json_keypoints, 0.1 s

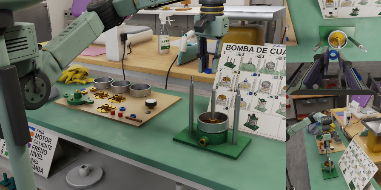R 605 -368 247, -1 1 -100, -3 -100 -1, 22. Base. Camera -210 -719 495, 75 55 -36, 58 -81 -4
{"arm": {"points": [606.0, -369.1, 366.8, 605.9, -347.0, 247.0, 604.8, -388.9, 246.6]}, "base": [0.0, 0.0, 0.000]}

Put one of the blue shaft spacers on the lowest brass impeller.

{"arm": {"points": [605.6, -384.5, 345.9, 606.3, -365.3, 225.9, 605.2, -403.5, 225.9]}}
